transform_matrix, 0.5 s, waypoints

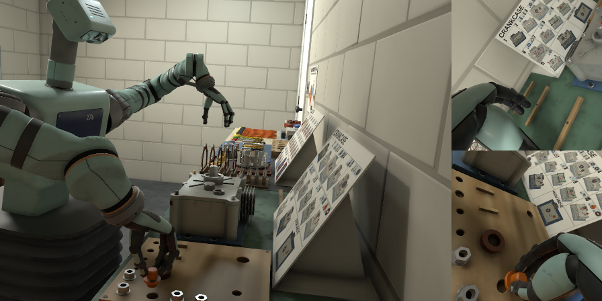R 476 -316 928, 0 0 -100, 65 76 0, 11, tips 13 28 104, 20 50 105, 5 52 105. L 365 360 1093, 0 0 -100, -98 19 0, 66, tips 13 0 105, 20 -79 106, 5 -78 105. Camera 741 -872 1241, -26 95 -18, 96 28 6
right matrix: -0.756 0.654 0.002 0.476 0.654 0.756 -0.004 -0.316 -0.004 -0.002 -1.000 0.928; gripper: 0.011; thumb: 0.013 0.028 0.104; index: 0.020 0.050 0.105; middle: 0.005 0.052 0.105
left matrix: -0.194 -0.981 0.005 0.365 -0.981 0.194 -0.001 0.360 0.000 -0.005 -1.000 1.093; gripper: 0.066; thumb: 0.013 0.000 0.105; index: 0.020 -0.079 0.106; middle: 0.005 -0.078 0.105

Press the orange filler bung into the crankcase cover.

right matrix: -0.756 0.654 0.005 0.477 0.654 0.756 -0.005 -0.295 -0.007 0.000 -1.000 1.017; gripper: 0.000; thumb: 0.014 0.039 0.101; index: 0.019 0.045 0.104; middle: 0.005 0.046 0.103
left matrix: -0.194 -0.981 0.005 0.364 -0.981 0.194 -0.002 0.360 0.001 -0.005 -1.000 1.093; middle: 0.006 -0.079 0.105
